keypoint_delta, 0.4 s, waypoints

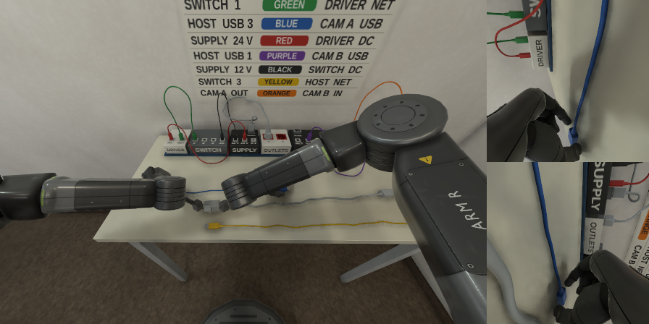R 126 453 335, 78 63 4, -5 0 100, 18, tips 15 23 124, 15 70 125, 6 43 74, -10 40 66, -21 39 59. L -317 455 323, -78 63 -3, 3 0 -100, 18, tips 14 -24 124, 15 -69 126, 6 -43 74, -10 -40 66, -21 -39 60. Base. Head 0 35. Camera 466, 0 70 71, 100 0 0

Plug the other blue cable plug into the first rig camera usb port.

R500500500499500510500500490t500508500i500494500m500500500r500500500l500500499 L499501499501500511501500490t501493500i501510499m500500499r500500500l500500500 B500500500
